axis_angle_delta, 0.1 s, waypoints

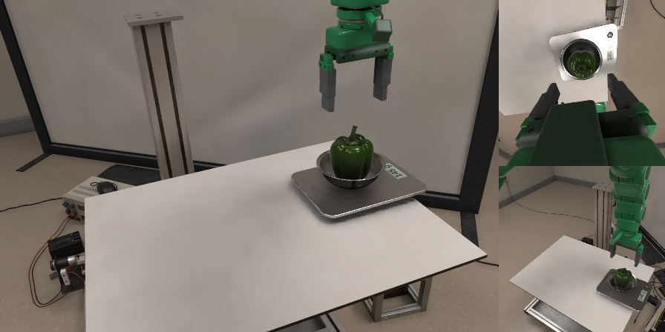R 697 -55 196, 0 0 -100, 0 -100 0, 94. Camera 93 336 465, 83 -26 -49, -33 -94 -7

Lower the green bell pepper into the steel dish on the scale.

done
